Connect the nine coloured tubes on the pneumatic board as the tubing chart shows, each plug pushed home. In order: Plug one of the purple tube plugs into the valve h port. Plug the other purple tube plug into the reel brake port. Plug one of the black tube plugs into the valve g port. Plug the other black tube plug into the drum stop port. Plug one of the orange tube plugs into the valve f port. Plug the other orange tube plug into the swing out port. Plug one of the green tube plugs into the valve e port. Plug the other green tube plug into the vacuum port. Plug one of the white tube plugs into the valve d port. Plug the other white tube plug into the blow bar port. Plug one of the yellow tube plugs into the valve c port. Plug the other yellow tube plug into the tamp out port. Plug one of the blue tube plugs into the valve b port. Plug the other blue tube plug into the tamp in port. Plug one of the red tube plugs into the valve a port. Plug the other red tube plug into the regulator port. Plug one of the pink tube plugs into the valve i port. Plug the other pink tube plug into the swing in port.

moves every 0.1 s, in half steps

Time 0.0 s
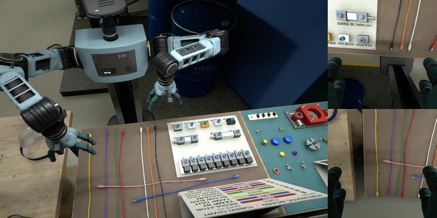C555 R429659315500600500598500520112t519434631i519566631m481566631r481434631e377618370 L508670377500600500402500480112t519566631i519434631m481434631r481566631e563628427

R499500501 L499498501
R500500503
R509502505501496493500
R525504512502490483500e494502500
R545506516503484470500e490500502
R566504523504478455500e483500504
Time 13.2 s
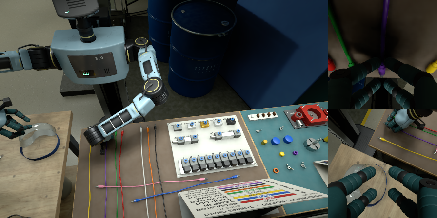C555 R375662340535590524555500417017t519483631i519516631m481516631r481484631e312633387 L433726366492587550401500484004t519510631i519490631m481490631r481510631e498653378

L502504504
L501504501
L501500501
hold
hold
Li500499500
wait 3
L503498503
L502496504
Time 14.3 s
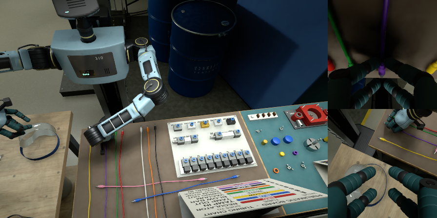C555 R375662340535590524555500417017t519483631i519516631m481516631r481484631e312633387 L433726366492587549401500484005t518510631i519489631m481490631r481510631e498653378

L502496513
L500498521
L500498530
L499498534
L496498543
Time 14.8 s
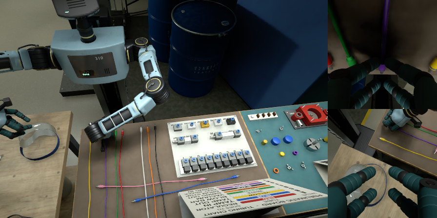C555 R375662340535590524555500417017t519483631i519516631m481516631r481484631e312633387 L433726370492587549401500484005t519510631i519489631m481490631r481510631e500652379

L492500553
L491500560
L491500563i500501500
L494498554
L496500543
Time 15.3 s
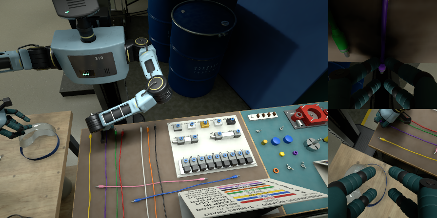C555 R375662340535590524555500417017t519483631i519516631m481516631r481484631e312633387 L431726381492587549401500484005t519511631i519489631m481490631r481510631e502651379

L498498526507500501500
L500498511516498504500t500505499i500495500m500494500r500506500
L500498503526500505500t500508499i500493500m500493500r500507500
L503498497533500506500t500506500
L501498496533500506500t500502500
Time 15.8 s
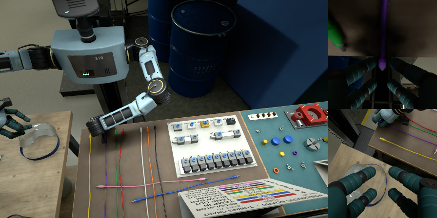C555 R375662340535590524555500417017t519483631i519516631m481516631r481484631e312633387 L430725382490579561401500484018t519517631i519483631m481484631r481516631e502655379

L503498497530500506500i500499500
L501498499521500503500
hold
L501500501504500501500
hold
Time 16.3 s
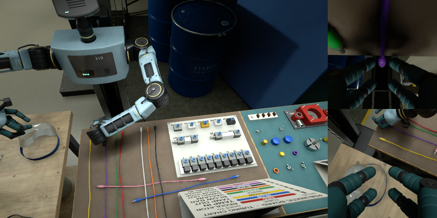C555 R375662340535590524555500417017t519483631i519516631m481516631r481484631e312633387 L430725382489571570401500484018t519517631i519483631m481483631r481517631e500660379

hold
hold
L500500508
L501504514
L501508517
L501510517
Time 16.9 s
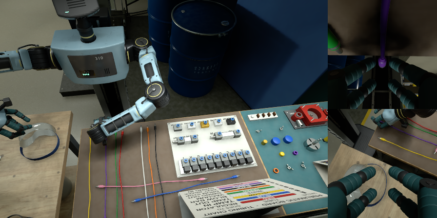C555 R375662340535590524555500417017t519483631i519516631m481516631r481484631e312633387 L430726384488571570401500484018t519517631i519483631m481483631r481517631e500660379

hold
hold
hold
Lt500496500i500505500m500505500r500495500
hold
Lt500496500i500505500m500505500r500495500
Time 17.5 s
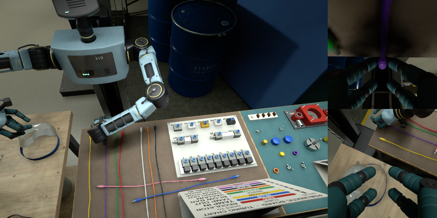C555 R375662340535590524555500417017t519483631i519516631m481516631r481484631e312633387 L430727385488571570401500484012t519514631i519486631m481486631r481514631e500660379

Lt500496500i500505500m500505500r500495500
Lt500498500i500501500m500505500r500495500
Lt500501500m500505500r500495500
Lm500505500r500495500
Lt500495498i500508497m500506497r500494497
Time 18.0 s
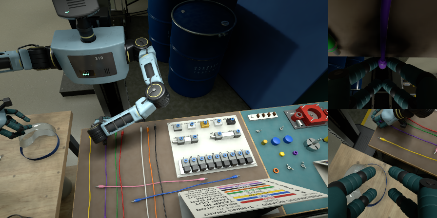C555 R375662340535590524555500417017t519483631i519516631m481516631r481484631e312633387 L430727385488571570401500484011t519514631i519487632m481493631r481507631e500660379

Lt500485494i500522489m500519489r500482489
Lt500478488i500533479m500530479r500471479
Lt500476487i500536476m500532477r500469477
Li500535476m500531477
Lt500478488
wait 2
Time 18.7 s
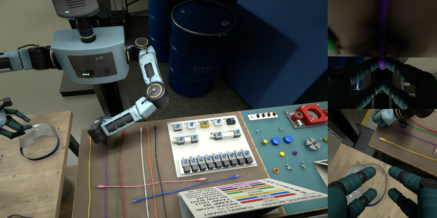C555 R375662340535590524555500417017t519483631i519516631m481516631r481484631e312633387 L430727385488571570401500484005t519510630i519489631m481495630r481505629e500660379

R510504507499506504500 L501490501497502500500
R519512509497512506500 L501480501492504500500
R533526517496522513500 L503460500484510499500e500456497
R546538523495532517500 L503442497477514498500e501444499
R558546529493540523500 L501418493473516497500e501426501
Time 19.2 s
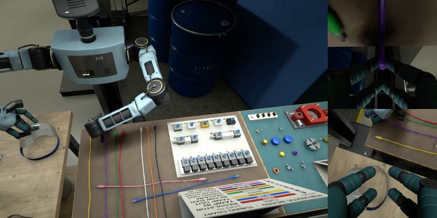C555 R380667342531593518544502410017t519483631i519517631m481517631r481484631e312632387 L430720384492577564401499489005t519510630i519489631m481495630r481505629e501655379

R566550531493546526500 L501398487470514497500
R571552532493548526500 L500382479469512499500
R572554534493548526500 L500374470469508499500
R571554532491546524500 L499368466472506498500
R566550531491544524500 L497364462474504498500
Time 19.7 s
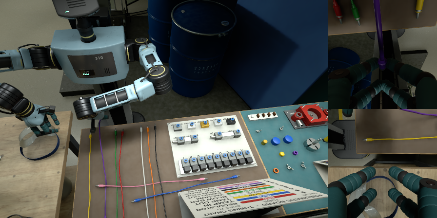C555 R393678348516599505513503401017t519483631i519517631m481517631r481484631e317628383 L430697378497589546400499496005t519510630i519489631m481495630r481505629e502639381

R555540526494536519500e551464474 L497362462476504500500
R542530519495526514500 L497362462476504500500e487428523
R525516512496516507500 L497364462475504501500e483428525
R512508508 L496362463473504500500
L494364462473502500500
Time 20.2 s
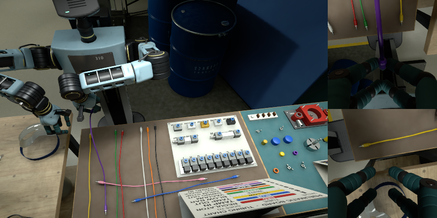C555 R400683350509600500498500400017t519483631i519517631m481517631r481484631e324622380 L430669369498596529400499499005t519510630i519489631m481495630r481505629e500624386

L495364461474502498500
L495364461474502498500
L498364460474504498500e456442530
L498364460473504500500e449434540
L498368463473504500500e445436542
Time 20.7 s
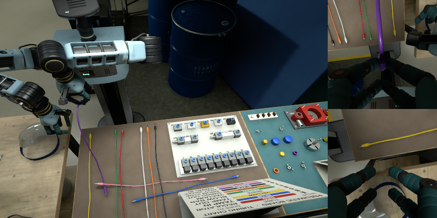C555 R400683350509600500498500400017t519483631i519517631m481517631r481484631e324622380 L429642360500599512400500501005t519510630i519489631m481495630r481505629e492612391

L503386470475504501500e455444543
L508416480477504501500e473456538
L521464495480506501500e511472532
L533508511483508501500e549486523
L550548532489510500500
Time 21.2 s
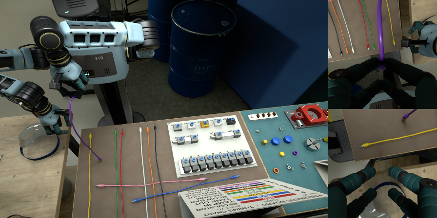C555 R399683350509600500498500400017t519483631i519517631m481517631r481484631e324622380 L432632357500600498400500505005t519510630i519489631m481495630r481505629e490604399

L564570545492510500500
L583572557493512502500
L598560562493512502500
L612538567493514502500
L623520570494514500500e622538568
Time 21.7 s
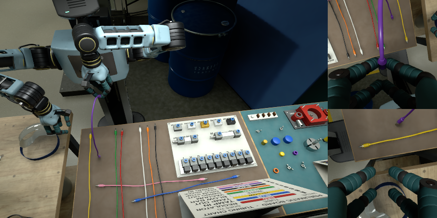C555 R400683350509600500498500400017t519483631i519517631m481517631r481484631e324622380 L449644369498600492401499513005t519510630i519489631m481495630r481505629e513608406

L630510571494514500500e617546580
R503498503 L633506571494514500500e610554587
R514500502 L633504571494514500500e602566590
R533502503 L632502569494514500500e592576592
R560506503 L622502563496512499500e574576585
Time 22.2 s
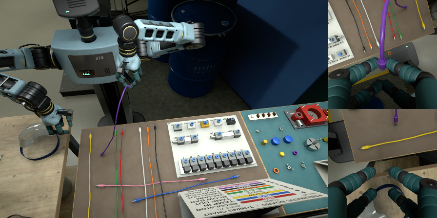C555 R403683351509600500498500400017t519483631i519517631m481517631r481484631e326622379 L475645382496599486403499523005t519510630i519489631m481495630r481505629e536619424

R585508505 L609504556496510499500e557572577
R606510505 L585502543499508499500t500479489i500536475e539556561
R616512506 L561502531
R621514508 L535500518501504499500
R622514506
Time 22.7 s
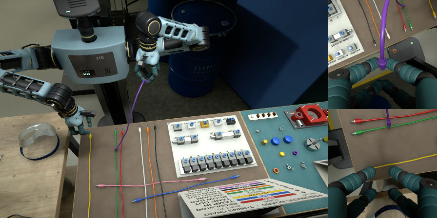C555 R424685351508600500498500400017t519483631i519517631m481517631r481484631e344618371 L490646390495599485404499528005t519511630i519489631m481495630r481505629e545631436

R621512508e614500474
R612512508e608504483
R591508507e589504489
R568506506
R540504504
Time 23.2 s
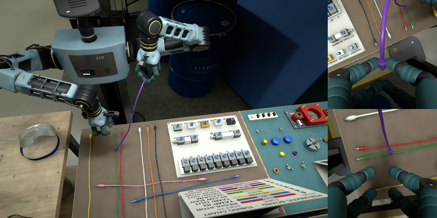C555 R444688352508600500498500400017t519483631i519517631m481517631r481484631e364619367 L490646390495599485404499528005t519511630i519489631m481495630r481505629e545631436

hold
R503500503
hold
L497498503
hold
hold
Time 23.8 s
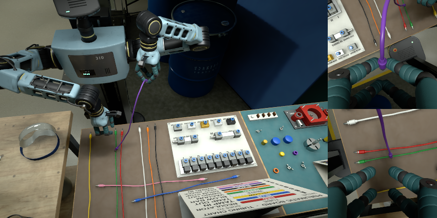C555 R445688353509600500498500400017t519483631i519517631m481517631r481484631e366619367 L490645390495599485404499528005t519511630i519489631m481495630r481505629e545631436

hold
R494500500 L493498502
hold
hold
hold
hold
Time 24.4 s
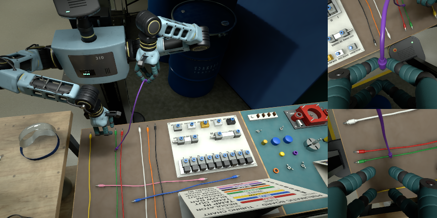C555 R445688352509600500498500400017t519483631i519517631m481517631r481484631e366619367 L490645390495599485404499528005t519511630i519489631m481495630r481505629e545631436

hold
hold
hold
hold
hold
hold
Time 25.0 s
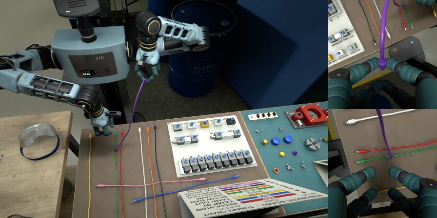C555 R445688352509600500498500400017t519483631i519517631m481517631r481484631e366619367 L490645390495599485404499528005t519511630i519489631m481495630r481505629e545631436

R495514493501490499500
R492534485501480496500
R490566469503464494500
R487592458502452491500
R490608458504450490500e496574469
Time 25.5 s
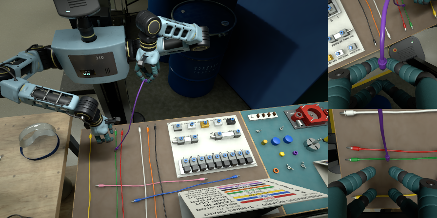C555 R444699347512599504518501402017t519483631i519517631m481517631r481484631e365626363 L490645390495599485404499528005t519511630i519489631m481495630r481505629e545631436

R491610465502456491500
R498590479501470493500
R500566492
R500536500
L497498503
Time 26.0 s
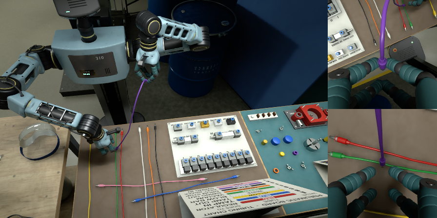C555 R444714344514599507534502406017t519483631i519517631m481517631r481484631e366636360 L490645390495599485404499528005t519511630i519489631m481495630r481505629e545631436

hold
hold
R499500501
hold
R499506501
